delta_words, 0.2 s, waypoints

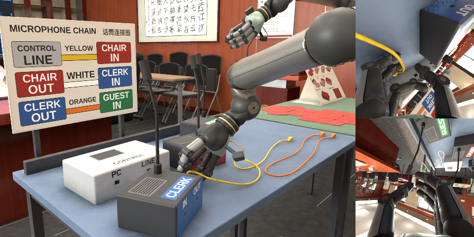R 205 -22 1265, -79 60 -10, 31 25 -92, 4, tips 0 -12 145, 23 10 147, 0 10 147, -23 10 147. L 13 303 743, -70 64 -30, -39 -71 -59, 22, tips 0 8 144, 23 -37 146, 0 -31 147, -23 20 112. Base. Camera 1135, 0 22 97, 100 0 0

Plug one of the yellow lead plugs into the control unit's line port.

R right 0t500500500i500500500m500500500r500500500 L right 7 down 2 near 2 tipaway 6 ccw 4 tipright 1 open 1t500500500i500500500m500500500r500500501 B500500500
